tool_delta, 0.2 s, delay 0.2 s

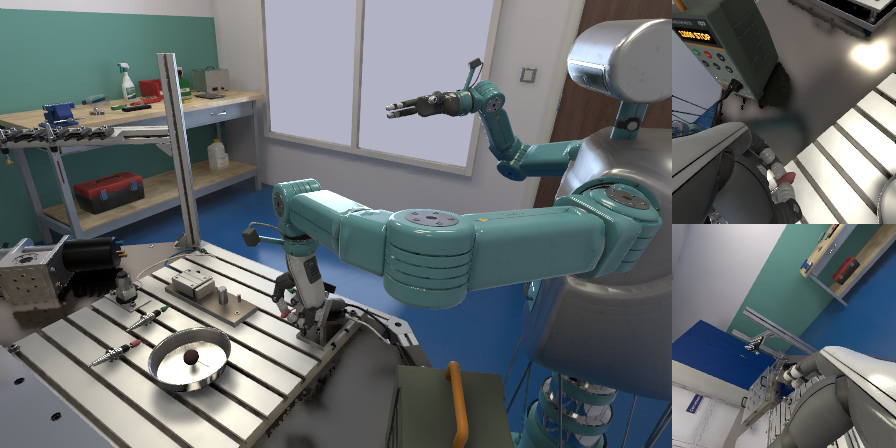R 182 162 988, -66 -5 -75, -72 32 61, 96, tips 15 -12 123, 21 106 124, 4 106 125. L -84 474 591, -48 85 23, -71 -52 48, 0, tips 18 -38 105, 18 -59 107, 6 -44 63. Camera 1432, 1 44 90, 100 -2 0

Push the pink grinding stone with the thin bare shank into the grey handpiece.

R500500500 L489493501499500494501t500493497i501507496m500500500
